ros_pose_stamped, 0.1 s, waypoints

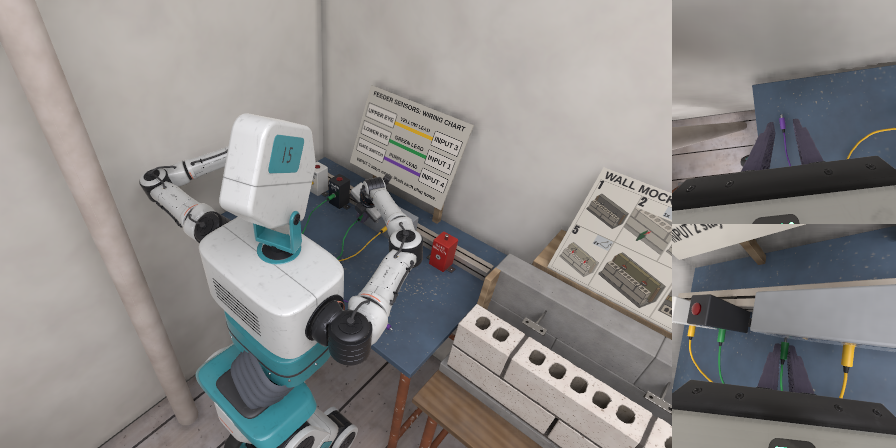R 596 189 62, 29 40 -87, 0 -91 -42, 13. L 327 513 116, 0 29 -96, 100 1 0, 34. Base. Camera -391 -615 1130, 55 52 -66, 69 -72 0
right_pose: {position: {x: 0.5961, y: 0.1886, z: 0.0615}, orientation: {x: -0.965, y: 0.035, z: -0.144, w: 0.215}}
right_gripper: {position: 0.0135}
left_pose: {position: {x: 0.3274, y: 0.5128, z: 0.1162}, orientation: {x: -0.697, y: -0.701, z: -0.107, w: 0.104}}
left_gripper: {position: 0.0343}
base: {forward: 0.0000, left: 0.0000, turn_left: 0.000}

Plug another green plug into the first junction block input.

right_pose: {position: {x: 0.6020, y: 0.1892, z: 0.0616}, orientation: {x: -0.965, y: 0.035, z: -0.145, w: 0.216}}
right_gripper: {position: 0.0000}
left_pose: {position: {x: 0.3284, y: 0.5123, z: 0.1159}, orientation: {x: -0.697, y: -0.701, z: -0.107, w: 0.104}}
base: {forward: -0.0001, left: 0.0000, turn_left: 0.000}
